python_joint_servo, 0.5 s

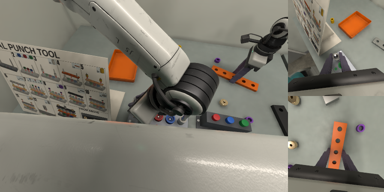R joints 82 51 -98 64 -88 75 -49, 545 -426 14, 0 -1 -100, 88 -47 0, 48. L joints 113 -6 -109 118 -81 91 -7, 304 50 130, 29 41 -87, 82 -57 0, 27. Torso joints 405. Base. Head 5 62. Camera 134 6 505, 47 4 -88, 9 -100 0
right.servo_j([1.439, 0.890, -1.716, 1.113, -1.543, 1.315, -0.859])
right.gripper.move(0.048)
left.servo_j([1.975, -0.107, -1.897, 2.059, -1.422, 1.591, -0.114])
left.gripper.move(0.027)
torso.move(0.405)
base.move(0.000, 0.000, 0.000)
head.move(0.087, 1.083)

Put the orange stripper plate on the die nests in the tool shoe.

right.gripper.move(0.037)
left.servo_j([1.868, -0.183, -2.051, 2.022, -1.549, 1.489, -0.048])
left.gripper.move(0.017)
